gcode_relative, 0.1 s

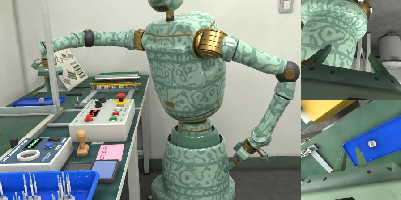R 588 -383 834, 0 1 -100, 59 -81 0, 28. L 28 258 485, 23 -59 -77, 93 37 -1, 110. Base. Camera 1120 1140 1165, -57 -78 -25, -80 60 -4

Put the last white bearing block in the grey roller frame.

T1 G91 G1 X8.1 Y-16.0 Z0.0
